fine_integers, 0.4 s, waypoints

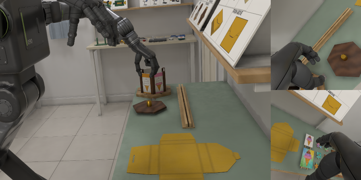R 359 -331 1162, 0 0 -100, 97 -26 0, 96, tips 15 -12 123, 21 106 124, 4 106 125, -13 107 122, -28 104 102. L 446 230 920, -6 2 -100, -96 28 7, 36, tips 15 -21 124, 24 -72 125, 7 -72 125, -10 -40 66, -21 -39 60. Camera 522 -1020 1259, -10 95 -31, 99 7 -9
35905,-33101,116244,24891,19112,50,9600,1495,-1203,12307,2111,10565,12424,395,10634,12532,-1254,10669,12162,-2815,10436,10223,44579,22989,92022,18667,-24788,-866,3596,1501,-2130,12426,2385,-7229,12544,655,-7224,12529,-962,-3996,6626,-2141,-3932,6004

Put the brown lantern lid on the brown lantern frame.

35930,-33149,116212,24904,19125,48,9600,1492,-1200,12307,2112,10562,12425,393,10631,12533,-1256,10666,12164,-2816,10434,10224,45357,16300,87650,22786,-21472,-136,3587,1513,-2138,12428,2383,-7234,12542,658,-7230,12526,-1044,-4052,6586,-2103,-3851,5941
